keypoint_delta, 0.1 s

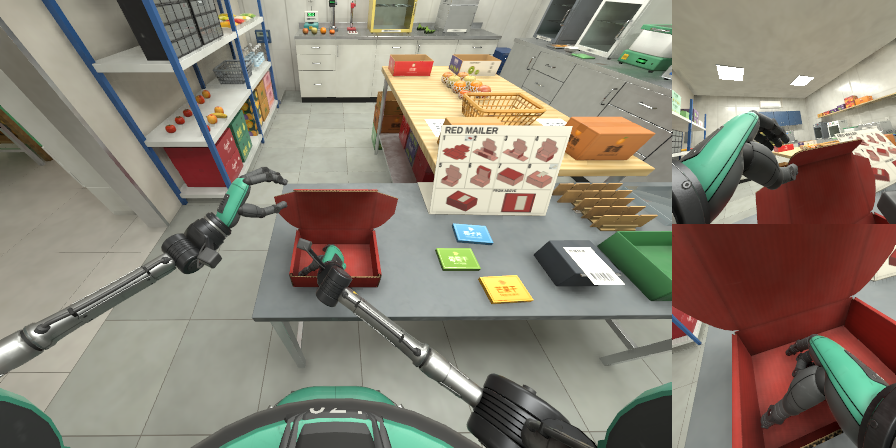R -63 569 371, -57 75 33, 58 8 81, 69, tips 15 -12 123, 15 101 125, 6 43 74, -10 40 66, -21 39 59. L -125 330 394, 78 36 52, -2 84 -54, 36, tips 15 -21 124, 21 -72 125, 4 -73 125, -13 -73 122, -27 -75 110. Base. Head 0 44. Camera 588, 0 74 67, 100 0 0

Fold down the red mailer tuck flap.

R503504503508499505490502480t500500500i496490501m500500500r499500500l500501500 L495500499501504498501497503t500500500i500500500m500500500r499500500l500500500 B500500500
